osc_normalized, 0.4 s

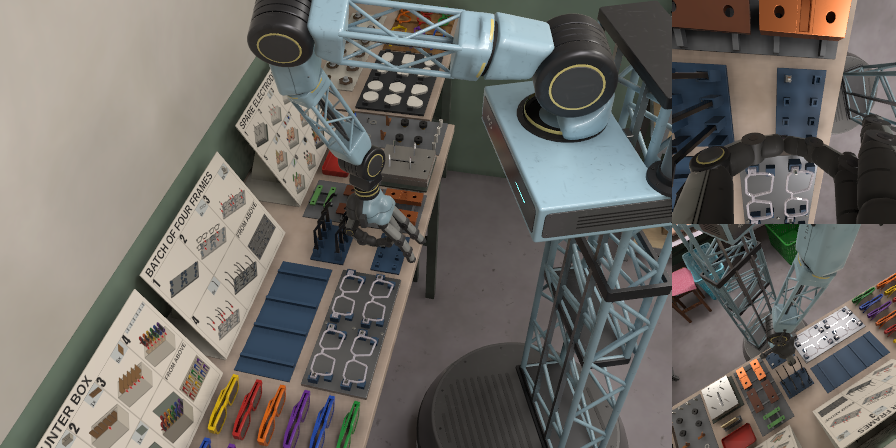R 384 -219 58, -9 3 -100, -92 39 10, 0, tips 0 -11 158, 30 108 170, 0 8 160, -30 95 176. Camera 532 1026 1390, -3 -71 -71, -99 11 -7

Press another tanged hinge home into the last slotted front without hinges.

[0.300, 0.434, 0.019, 0.000, 0.000, 0.000, 1.00, 0.000, 0.000, 0.000, 0.000, 0.000, 0.000, 0.000, 0.000, 0.000, 0.000, 0.000, 0.000]
